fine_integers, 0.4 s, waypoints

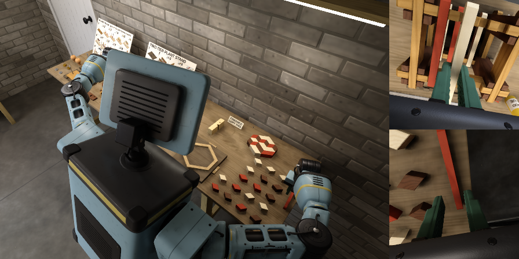R 541 -395 75, 0 0 -100, 8 -100 0, 29. L 438 677 186, -1 0 -100, -1 100 0, 11. Base. Camera -139 -411 1076, 51 44 -74, 66 -75 0
54092,-39516,7460,-31362,-1259,11,2878,43756,67668,18594,92,-31357,55,1126,0,0,0

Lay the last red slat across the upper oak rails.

54651,-39537,2215,-31423,-1138,73,2126,43814,67600,18631,84,-31358,58,0,6,-21,-3
